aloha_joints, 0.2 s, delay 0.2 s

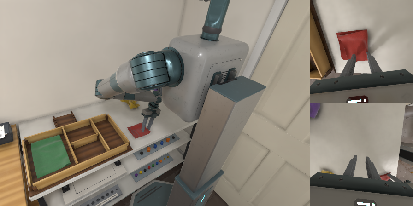R joints 57 43 -78 82 81 -81 -34, 571 -301 108, -22 13 -97, -91 33 25, 34. L joints 56 4 -111 97 55 -86 -77, 371 -22 22, 0 21 -98, -1 -98 -21, 42. Torso joints 928. Base. Camera -319 550 855, 62 -56 -56, -60 -79 12
[0.981, 0.076, -1.935, 1.694, 0.954, -1.504, -1.337, 0.33, 0.988, 0.756, -1.356, 1.426, 1.422, -1.421, -0.596, 0.26, 0.928, 0.000, 0.000, 0.000]

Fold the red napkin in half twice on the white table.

[0.980, 0.096, -1.942, 1.703, 0.946, -1.496, -1.341, 0.33, 0.988, 0.757, -1.355, 1.426, 1.422, -1.421, -0.597, 0.26, 0.928, 0.000, 0.000, 0.000]
